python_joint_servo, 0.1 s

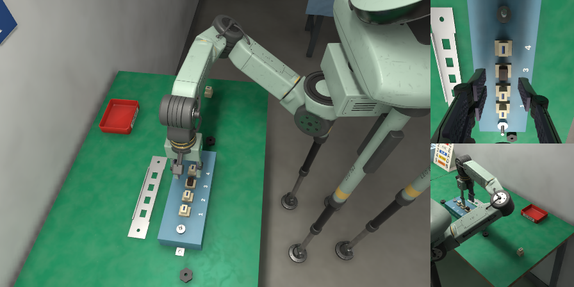R joints 36 113 -73 110 -63 97 -3, 613 174 135, 1 0 -100, -99 14 -1, 45. Torso joints 554. Base. Camera 528 599 857, 1 -58 -81, -100 0 -2
arm.servo_j([0.637, 1.972, -1.279, 1.917, -1.099, 1.689, -0.060])
arm.gripper.move(0.045)
torso.move(0.554)
base.move(0.000, 0.000, 0.000)

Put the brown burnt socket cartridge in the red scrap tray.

arm.servo_j([0.634, 1.967, -1.284, 1.913, -1.097, 1.690, -0.063])
arm.gripper.move(0.034)
